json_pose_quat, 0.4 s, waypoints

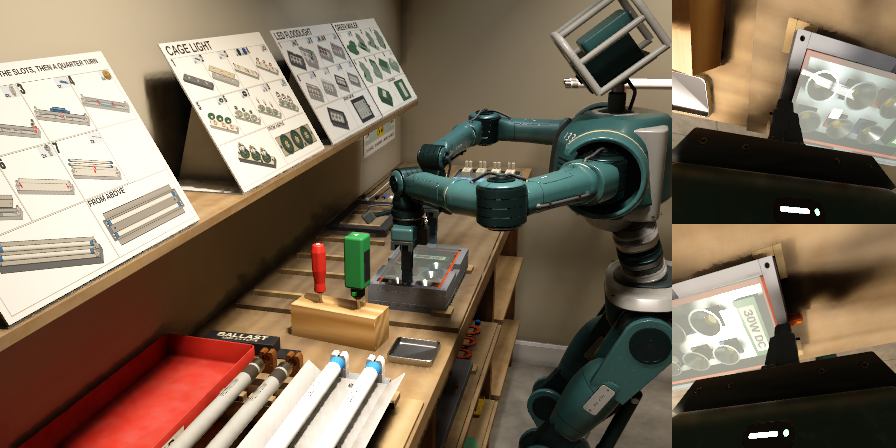R 436 18 89, 0 -2 -100, 0 -100 2, 0. L 431 296 91, 0 3 -100, 2 -100 -3, 0. Base. Camera 52 1794 675, 32 -90 -29, -94 -33 -2
{"right": {"position": [0.436, 0.018, 0.089], "rotation": [0.011, 1.000, 0.002, 0.000], "gripper": 0.000}, "left": {"position": [0.431, 0.296, 0.091], "rotation": [0.014, -1.000, -0.009, 0.001], "gripper": 0.000}, "base": [0.000, 0.000, 0.000]}

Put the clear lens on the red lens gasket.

{"right": {"position": [0.432, 0.022, 0.089], "rotation": [0.009, 1.000, 0.001, -0.012]}, "left": {"position": [0.429, 0.289, 0.087], "rotation": [-0.001, -1.000, -0.004, 0.013]}}
